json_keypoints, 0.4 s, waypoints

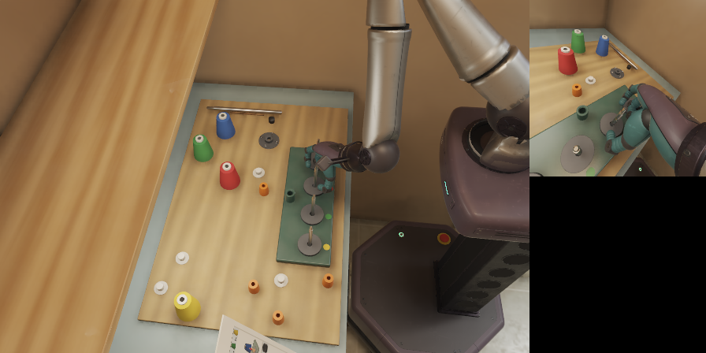R 420 -9 870, 27 15 -95, 50 -87 0, 37, tips 17 11 113, 16 82 115, 6 44 65, -10 42 58, -21 41 53. Base. Camera 419 579 1758, 11 -54 -83, -99 -13 -5
{"arm": {"points": [388.0, -26.5, 984.1, 405.8, 16.3, 869.8, 434.2, -33.6, 869.9], "thumb": [17.4, 10.7, 113.2], "index": [15.7, 81.9, 114.8], "middle": [6.2, 44.3, 65.0], "ring": [-9.8, 42.0, 58.3], "little": [-21.2, 40.8, 53.1]}, "base": [0.0, 0.0, 0.000]}

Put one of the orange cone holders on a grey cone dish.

{"arm": {"points": [388.0, -26.7, 1028.1, 405.9, 16.2, 913.8, 434.1, -33.5, 913.9], "thumb": [15.2, 10.6, 113.6], "index": [15.6, 82.4, 115.2], "middle": [6.2, 43.8, 72.9], "ring": [-9.7, 39.7, 63.8], "little": [-20.4, 38.2, 57.1]}, "base": [0.0, -0.1, 0.000]}
